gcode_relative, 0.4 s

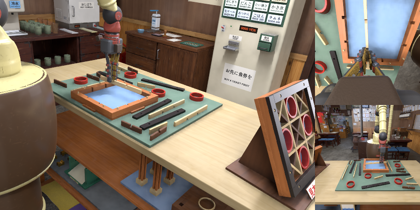R 510 -2 93, -1 1 -100, -99 -11 1, 7. Base. Camera -249 -889 507, 71 56 -42, 65 -76 8

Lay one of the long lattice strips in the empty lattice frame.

G91 G1 X6.2 Y-7.6 Z-14.7 A-0.4 B-0.1 C-4.7 S0.0
